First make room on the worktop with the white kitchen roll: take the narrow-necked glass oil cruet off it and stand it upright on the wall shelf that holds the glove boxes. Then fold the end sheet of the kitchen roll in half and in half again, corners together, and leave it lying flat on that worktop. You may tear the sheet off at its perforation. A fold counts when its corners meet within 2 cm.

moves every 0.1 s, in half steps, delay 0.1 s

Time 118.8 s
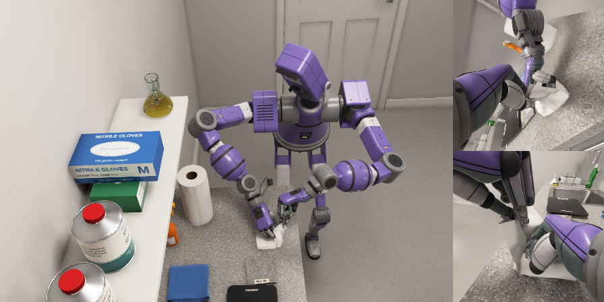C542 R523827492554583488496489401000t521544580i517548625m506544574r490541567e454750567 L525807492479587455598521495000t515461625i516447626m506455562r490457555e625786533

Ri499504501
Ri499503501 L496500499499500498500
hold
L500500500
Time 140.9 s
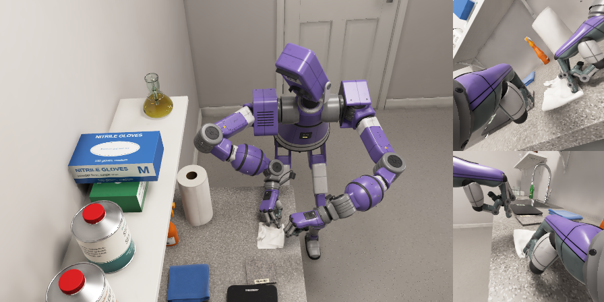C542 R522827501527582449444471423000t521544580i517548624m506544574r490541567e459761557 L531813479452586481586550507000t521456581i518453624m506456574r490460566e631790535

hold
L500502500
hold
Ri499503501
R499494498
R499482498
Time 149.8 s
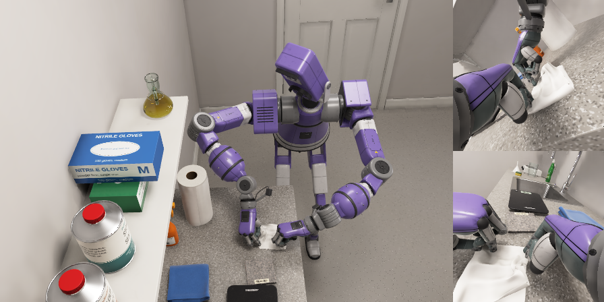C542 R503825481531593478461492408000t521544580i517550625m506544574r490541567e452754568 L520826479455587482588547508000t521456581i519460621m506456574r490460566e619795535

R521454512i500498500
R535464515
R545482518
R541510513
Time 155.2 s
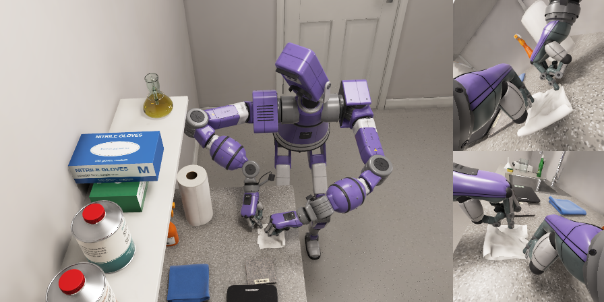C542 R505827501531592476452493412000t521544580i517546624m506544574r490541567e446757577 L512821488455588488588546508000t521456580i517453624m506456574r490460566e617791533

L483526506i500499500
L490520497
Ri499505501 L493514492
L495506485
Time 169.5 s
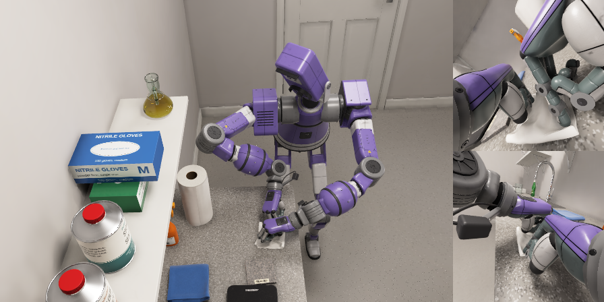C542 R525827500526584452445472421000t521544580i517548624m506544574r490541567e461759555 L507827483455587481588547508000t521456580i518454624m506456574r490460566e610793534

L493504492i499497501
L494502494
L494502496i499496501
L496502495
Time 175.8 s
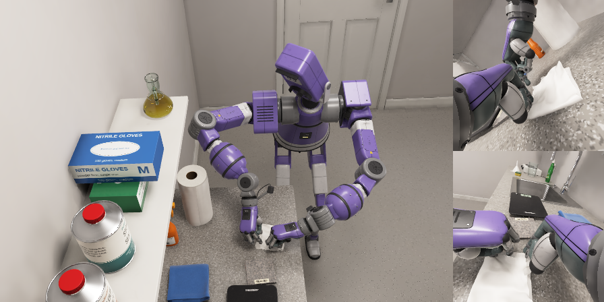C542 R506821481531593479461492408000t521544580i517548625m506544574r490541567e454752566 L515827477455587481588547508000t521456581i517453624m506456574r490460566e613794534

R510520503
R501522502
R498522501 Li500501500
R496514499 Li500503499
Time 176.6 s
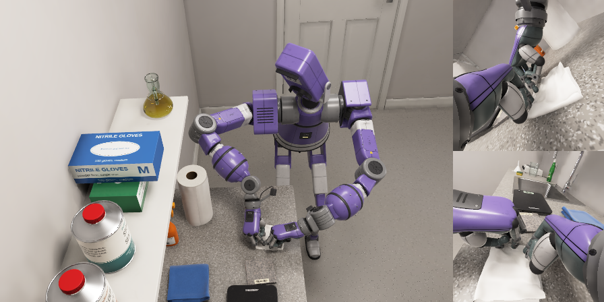C542 R506827481531592478461492408000t521544580i517547624m506544574r490541567e453755566 L515827477455587481588547508000t521456581i518455623m506456574r490460566e613794534

R489502500 Li501506497
R489502500i500502501
Li501504498
R496502499i499503501
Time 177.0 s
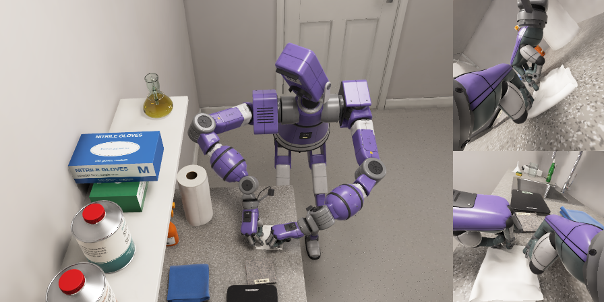C542 R504827481531592478461492408000t521544580i518546624m506544574r490541567e453755567 L514827477455587481588547508000t521456580i518458622m506456574r490460566e613794534

hold
Ri499504501
hold
hold
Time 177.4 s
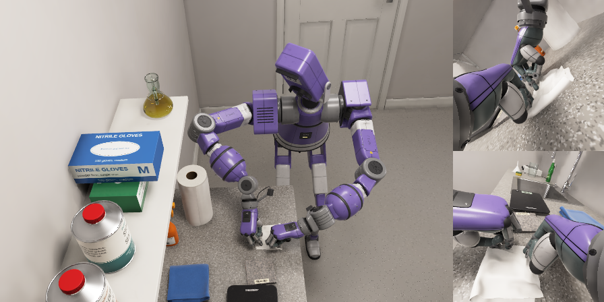C542 R504827481531592478461492408000t521544580i517546624m506544574r490541567e453755567 L514827477455587481588547508000t521456580i519458622m506456574r490460566e613794534

Ri499504501
R500502500 L502502499i500504498
Ri499505502 L504502499
L506500498
L512500498
Ri499505501 L516500496
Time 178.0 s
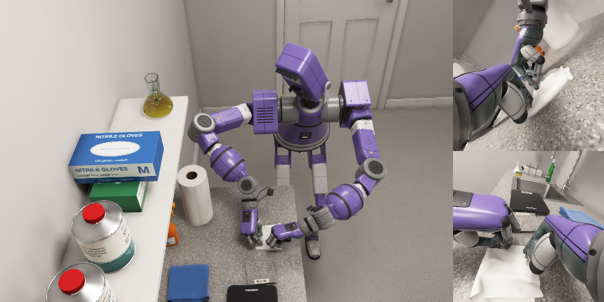C542 R504827481531592478461492408000t521544580i517548624m506544574r490541567e453755567 L515826477455587481588547508000t521456580i518459622m506456574r490460566e614794534

L518500498
Ri499504501 L518500498
Ri500501501 L520500497
L520502497
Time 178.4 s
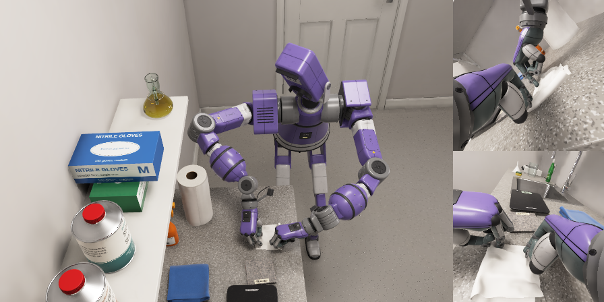C542 R504827481531592478461492408000t521544580i517549624m506544574r490541567e453755567 L519826477455587481588547508000t521456580i519460621m506456574r490460566e617795534

L518502498
Ri499504501 L516502496i500501499
R500502500i499504501 L511502496
R500500500 L506502498
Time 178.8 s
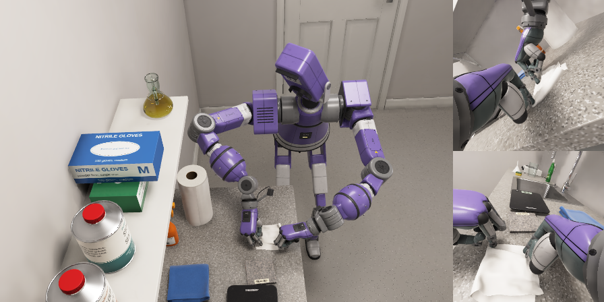C542 R504827481531592478461492408000t521544580i517547624m506544574r490541567e453755567 L523826476455587481588547508000t521456580i518459621m506456574r490460566e619795535

R499494498i499505501 L502502499i500502499
R499490498 Li500503499
R500486500i499504501
R500486500i500502501 Li501503499
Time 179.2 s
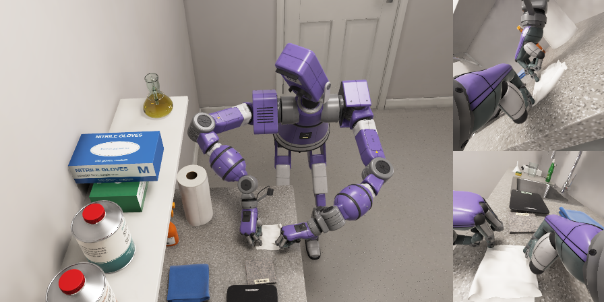C542 R504825481531593479461492408000t521544580i517548625m506544574r490541567e452754567 L523826476455587481588547508000t521456580i518459621m506456574r490460566e620795535

R500486500i500501500
R500486500i500499500
R500486500i500499500 Li500502499
R499486498i500499500 Li500503499
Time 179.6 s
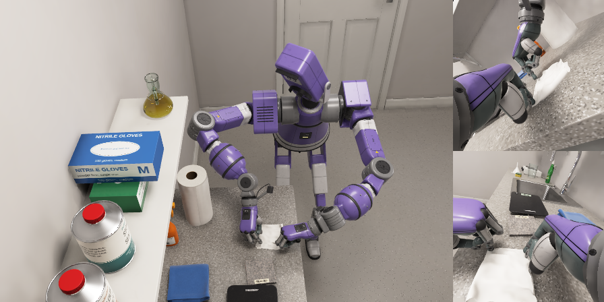C542 R504822481531593478461492408000t521544580i517548625m506544574r490541567e452753568 L523826476455587481588547508000t521456580i519460621m506456574r490460566e620795535

R499490498
R500494500
Li500503498
R500498500 Li499503498
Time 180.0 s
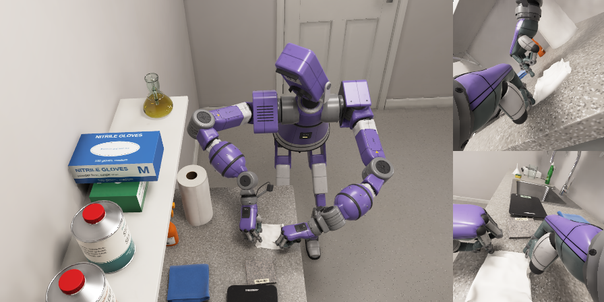C542 R504820481531593478461492408000t521544580i517548624m506544574r490541567e452752569 L523826476455587481588547508000t521457581i519459622m506456574r490460566e620795535

Li499501499
Li498498501
Li498497501
hold
Li498498500
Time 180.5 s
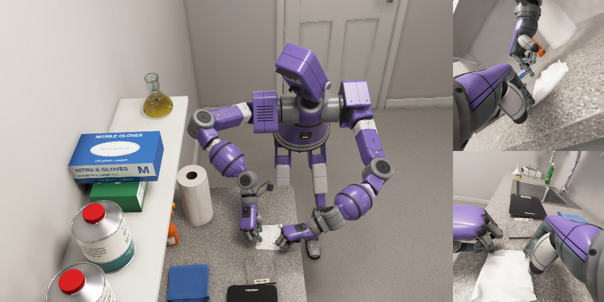C542 R504820481531593478461492408000t521544580i517548624m506544574r490541567e452752569 L523826476455587481588547508000t521456581i518459622m506456574r490460566e620795535

hold
L500496500
L501488502
L504476505
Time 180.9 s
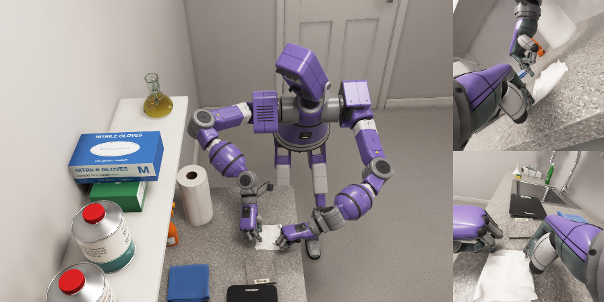C542 R504820481531593478461492408000t521544580i517548624m506544574r490541567e452752569 L523826476455587482588547508000t521456581i518457622m506456574r490460566e620794534

L508468512i499497502
L520462525i499496502
L526464537e551484505
L527472546i500499500
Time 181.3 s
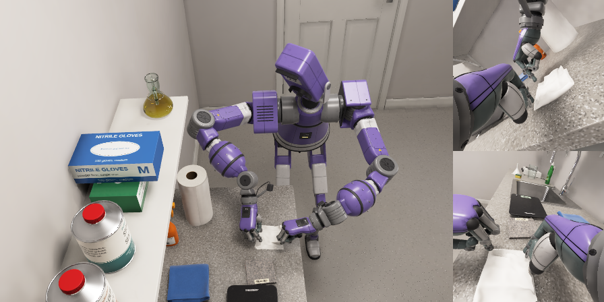C542 R504820481531592478461492408000t521544580i517548624m506544574r490541567e452752569 L526819480455587481588547508000t521456580i517454624m506456574r490460566e628790535

L519484548
L513492542i500498501
L507496531
L504500518
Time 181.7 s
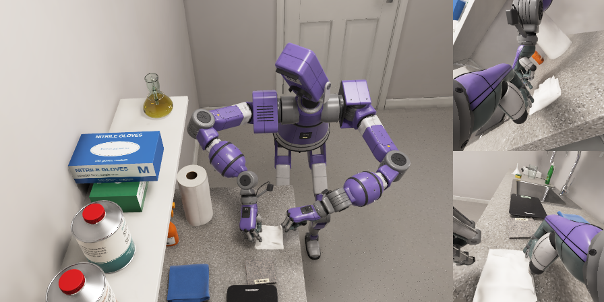C542 R504820481531592478461492408000t521544580i517548624m506544574r490541567e452752569 L530816489455587481588547508000t521456580i518454624m506456574r490460566e636788537

hold
hold
hold
R500490500 L503490501
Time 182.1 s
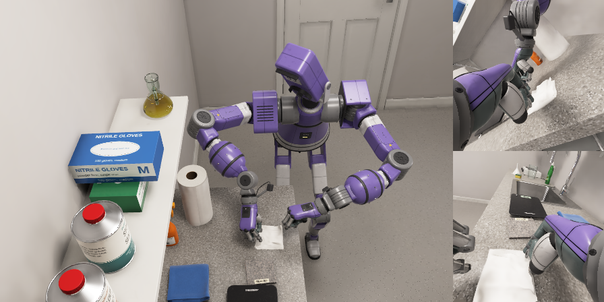C542 R504820481531593478461492408000t521544580i517548624m506544574r490541567e452752569 L530816490455587481588547508000t521456581i518453624m506456574r490460566e637788537

R499476503 L510478503
R500454506 L522458507
R500438511 L533444514502498499500
R501428521501500502500 L545436520504492499500
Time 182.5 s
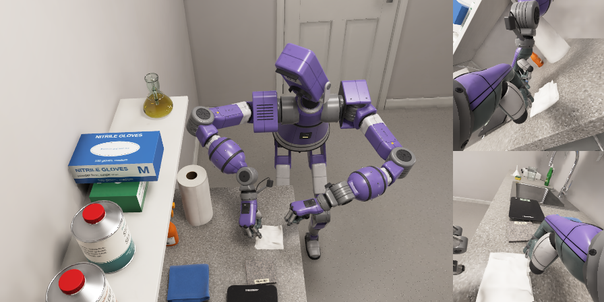C542 R504811482531592478461492408000t521544580i517548624m506544574r490541567e452748572 L535808492455588481588547508000t521456581i518453624m506456574r490460566e641783538

R499428532500500506500e489480534 L556440525506488500500
R498432543501500508500 L566444529508482499500
R499438549501502510500 L571450532510478499500
R500452540501502508500 L556462527508482499500e556444537
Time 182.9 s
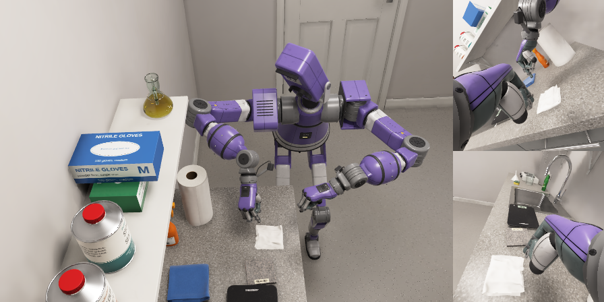C542 R503797491526594478461490409000t521544580i517548624m506544574r490541567e449744580 L548796498458589480586545522000t521456581i518453624m506456574r490460566e655773544

R499468528500500506500e498496513 L536474523506490498500e535410532
R499476522e495496517 L529480515506490498500e521382535
R497476522501500504500 L531480510506488498500e514388540
R498476524499500504500 L534480513506488500500e512416540
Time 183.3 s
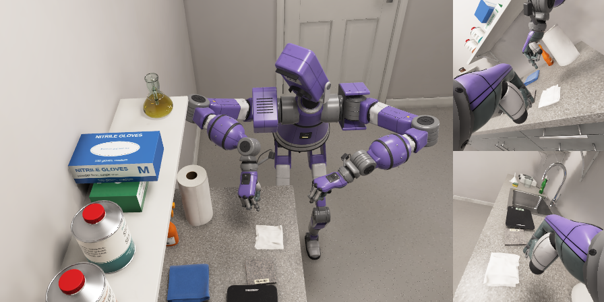C542 R503791497523595478461488409000t521544580i517548624m506544574r490541567e448743584 L556791501461590480584544531000t521456581i518453624m506456574r490460566e661752552

R501472525500500506500 L543472521506486500500e514418552
R499468528500502506500 L557464524508482497500e519410572
R500472523 L550464522508482497500e515428565
R499484515501500502500 L536476517506488498500e510456545
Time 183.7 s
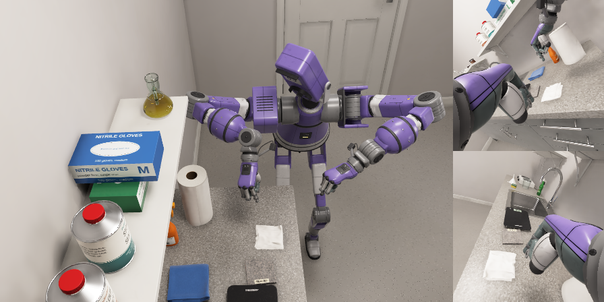C542 R502785502519595477461486409000t521544580i517548624m506544574r490541567e447742587 L566785506463591480580542543000t521456581i518453624m506456574r490460566e664736565

R499494503 L517490507504494499500
hold
L500500500
hold
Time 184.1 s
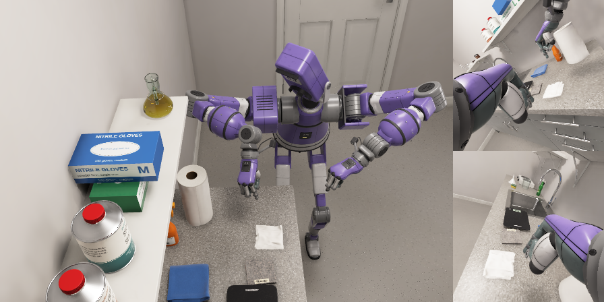C542 R502784502519596478461487409000t521544580i517548624m506544574r490541567e447741588 L568784507464591481579541546000t521456581i518453624m506456574r490460566e665733567

hold
Rt500500505i499506502m500500502
Rt498495525i499524505m499502517r500498509
Rt496473542i500538504m498521540r499503531
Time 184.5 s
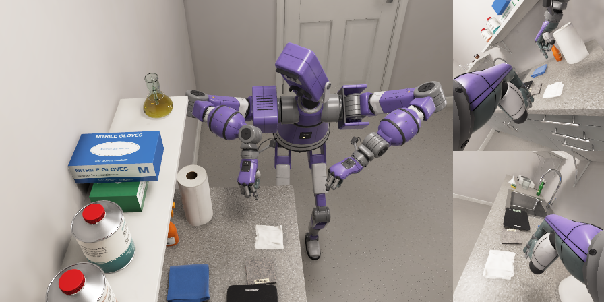C542 R502784502519596478461487409000t521544588i516555627m506543579r490540568e447741588 L568783507464591481579541546000t521456581i518453624m506456574r490460566e665733567

Rt495449536i502545499m498544545r498534552
Rt496452519i504535496m499554532r499562544
Rt498468502i504522495m500540511r499560522
Rt499487498m500523501r498531504
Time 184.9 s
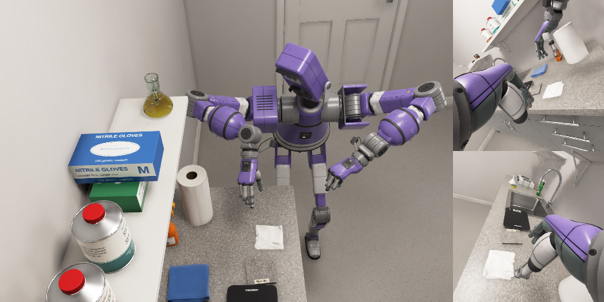C542 R502784502519596478461487409091t515493624i520603625m504596626r488593623e447741588 L568783507464591481579541546000t521456581i518453624m506456574r490460566e665733567

Rm500511499r499514498
hold
Rt500499500m500502500
hold
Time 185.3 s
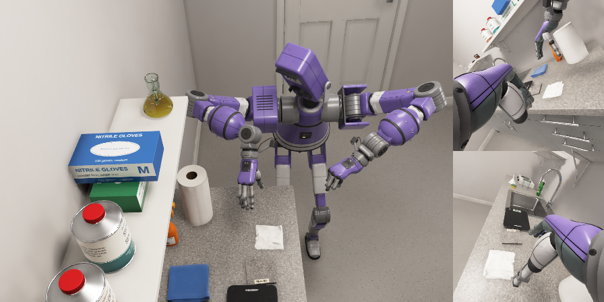C542 R502784502519596478461487409096t515488623i521603625m504606625r487607621e447741588 L568783507464591481579541546000t521456581i518453624m506456574r490460566e665733567

hold
Lt500499504i499495502m500500502
Lt499504522i498478504m499498515r500501508
Lt496524540i500458503m498484536r499495532
Lt495548538i502454500m498451546r498464553
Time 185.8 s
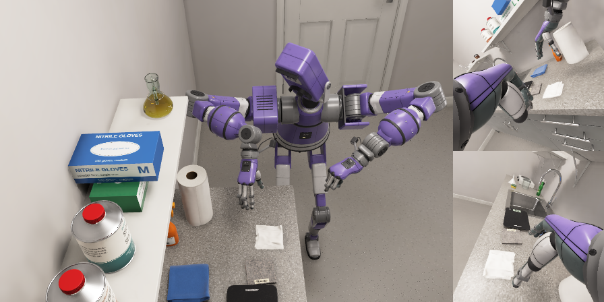C542 R502784502519596478461487409096t515488623i521603625m504606625r487607621e447741588 L568783507464591481579541546000t520460603i516435628m505454592r490462578e665733567

Lt496551521i504461497m499442534r496436545
Lt498532504i504475495m500459513r496442522
Lt499515498m500480501r501467502
Lm500492499r502488498
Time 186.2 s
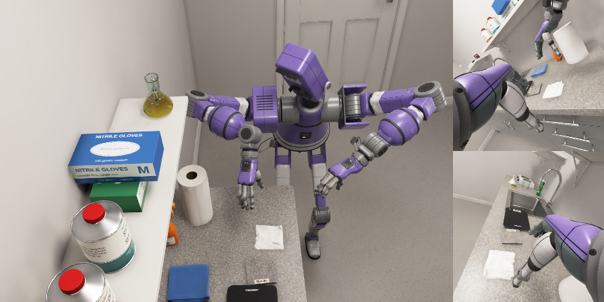C542 R502784502519596478461487409096t515488623i521603625m504606625r487607621e447741588 L568783507464591481579541546096t515509624i521397625m504399625r486399623e665733567

Lm500495500
hold
Lr500499500
hold
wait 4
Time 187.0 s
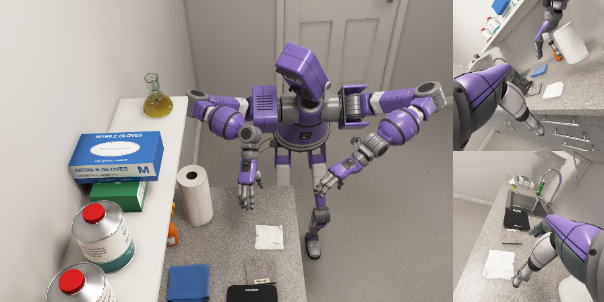C542 R502784502519596478461487409096t515488623i521603625m504606625r487607621e447741588 L568783507464591481579541546096t515512623i521396625m504394625r488393622e665733567

hold
hold
hold
hold
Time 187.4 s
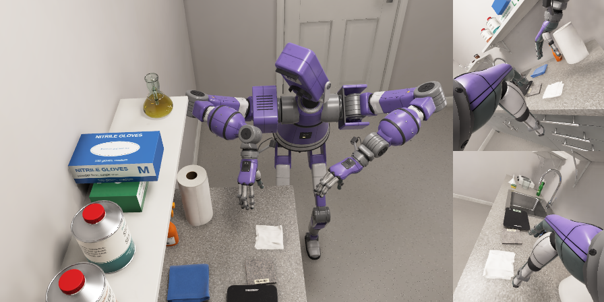C542 R502784502519596478461487409096t515488623i521603625m504606625r487607621e447741588 L568783507464591481579541546096t515512623i521396625m504394625r488393622e665733567

hold
hold
hold
hold
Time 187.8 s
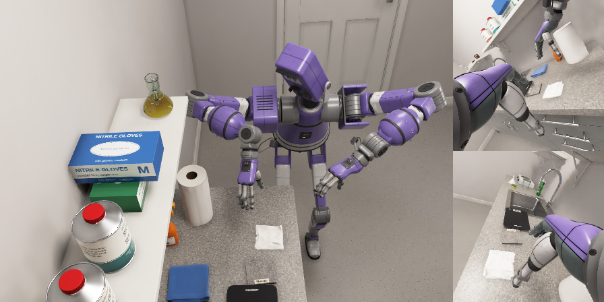C542 R502784502519596478461487409096t515488623i521603625m504606625r487607621e447741588 L568783507464591481579541546096t515512623i521396625m504394625r488393622e665733567

done
